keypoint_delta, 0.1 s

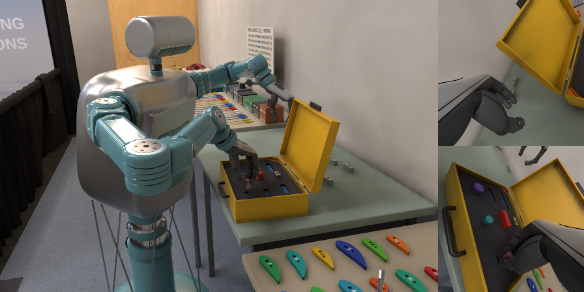R 60 448 982, 12 98 -14, 79 0 61, 6, tips 15 38 124, 21 59 125, 4 58 125. L 221 365 1339, 0 100 0, -92 0 39, 30, tips 15 -24 124, 21 -69 125, 4 -69 125. Base. Camera 1347, -1 33 95, 100 5 0

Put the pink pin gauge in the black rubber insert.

R498505500504500503495500496t500508498i500495498m500497499 L500500500504500498496500502t500500500i500500500m500500500 B500500500
